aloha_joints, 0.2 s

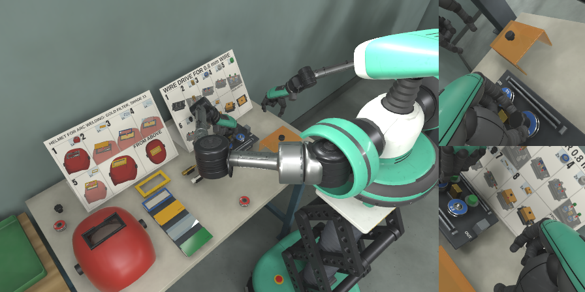R joints 79 46 -92 116 48 -58 54, 458 -53 152, 0 1 -100, 89 45 0, 32, tips 15 14 124, 15 79 125, 6 44 74, -10 40 66, -21 39 59. L joints 80 46 -96 78 123 -66 -83, 478 165 103, 0 1 -100, 22 97 1, 10, tips 20 -28 124, 15 -63 125, 6 -45 63, -10 -42 56, -22 -41 51. Torso joints 366. Base. Camera -219 730 1032, 55 -41 -73, -60 -80 0
[1.388, 0.798, -1.674, 1.356, 2.144, -1.144, -1.455, 0.11, 0.020, -0.028, 0.124, 0.015, -0.063, 0.125, 0.006, -0.045, 0.063, -0.010, -0.042, 0.056, -0.022, -0.041, 0.051, 1.372, 0.808, -1.606, 2.020, 0.837, -1.018, 0.934, 0.34, 0.015, 0.014, 0.124, 0.015, 0.079, 0.125, 0.006, 0.044, 0.074, -0.010, 0.040, 0.066, -0.021, 0.039, 0.059, 0.366, 0.000, 0.000, 0.000]

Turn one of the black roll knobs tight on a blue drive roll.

[1.387, 0.773, -1.668, 1.318, 2.157, -1.204, -1.530, 0.00, 0.016, -0.063, 0.108, 0.022, -0.027, 0.106, 0.006, -0.045, 0.063, -0.010, -0.042, 0.056, -0.021, -0.041, 0.051, 1.374, 0.809, -1.605, 2.024, 0.839, -1.021, 0.935, 0.34, 0.015, 0.014, 0.124, 0.015, 0.079, 0.125, 0.006, 0.043, 0.073, -0.010, 0.040, 0.066, -0.021, 0.039, 0.059, 0.366, 0.000, 0.000, 0.000]
